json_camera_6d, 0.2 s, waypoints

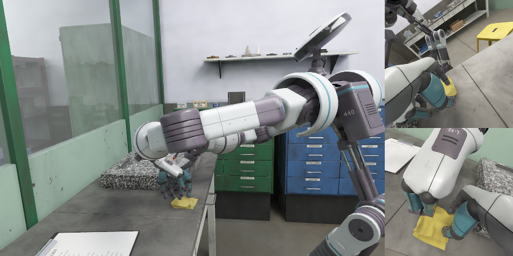R -54 306 1245, 17 98 -7, -95 18 24, 27, tips 20 23 153, 23 86 155, 9 54 91. L -84 289 1171, 4 99 15, -98 1 19, 22, tips 21 -28 153, 22 -88 155, 9 -54 92. Camera 1401, -4 -98 -19
{"right": {"position": [-0.054, 0.306, 1.245], "rotation": [-0.254, -0.028, -0.967, -0.952, 0.185, 0.244], "gripper": 0.027, "thumb": [0.020, 0.023, 0.153], "index": [0.023, 0.086, 0.155], "middle": [0.009, 0.054, 0.091]}, "left": {"position": [-0.084, 0.289, 1.171], "rotation": [-0.182, 0.151, -0.972, -0.983, 0.008, 0.186], "gripper": 0.022, "thumb": [0.021, -0.028, 0.153], "index": [0.022, -0.088, 0.155], "middle": [0.009, -0.054, 0.092]}}

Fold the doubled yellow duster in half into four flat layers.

{"right": {"position": [-0.053, 0.307, 1.245], "rotation": [-0.246, -0.024, -0.969, -0.959, 0.150, 0.240], "gripper": 0.028, "thumb": [0.020, 0.022, 0.153], "index": [0.022, 0.087, 0.154], "middle": [0.009, 0.054, 0.091]}, "left": {"position": [-0.085, 0.290, 1.171], "rotation": [-0.182, 0.152, -0.971, -0.983, 0.009, 0.186], "gripper": 0.023, "thumb": [0.022, -0.027, 0.153], "index": [0.022, -0.087, 0.155], "middle": [0.009, -0.054, 0.092]}}
